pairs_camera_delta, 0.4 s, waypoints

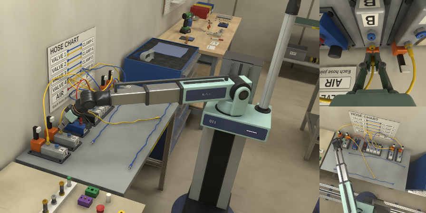R -484 96 1670, -66 56 50, -30 41 -86, 11. Base. Camera 1020, 12 -88 -46

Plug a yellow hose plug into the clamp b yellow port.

position x=+0 y=+3 z=+4 rotation rx=-0.5 ry=+0.6 rz=-0.2 grip=-11 | base forward=+0 left=+0 turn_left=+0.0
